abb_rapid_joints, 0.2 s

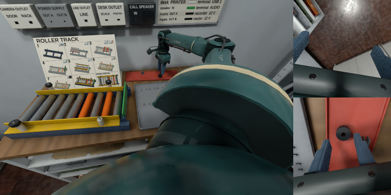R joints 62 86 -65 67 -90 87 -76, 361 -658 57, 0 0 -100, 83 -56 0, 40. L joints -25 132 30 97 127 -84 25, 433 341 257, 0 0 -100, 0 100 0, 110. Torso joints 319. Base. Head -56 45. Camera 75 -67 449, 40 -58 -71, -83 -56 0
T_ROB_R: MoveAbsJ [62.2,86.4,-65.4,66.7,-90.1,86.6,-75.7], vmax, fine, tool0;
T_ROB_R: g_MoveTo 39.9;
T_ROB_L: MoveAbsJ [-24.6,131.7,30.1,97.1,126.9,-84.5,25.0], vmax, fine, tool0;
T_ROB_L: g_MoveTo 110.0;
Set_torso [319.0];
Set_base [0.0,0.0,0.0];
Set_head [-55.6,45.0];

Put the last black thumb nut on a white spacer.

T_ROB_R: MoveAbsJ [61.7,86.3,-65.7,66.6,-89.8,85.9,-74.8], vmax, fine, tool0;
Set_base [0.1,0.1,0.0];
Set_head [-55.4,45.0];
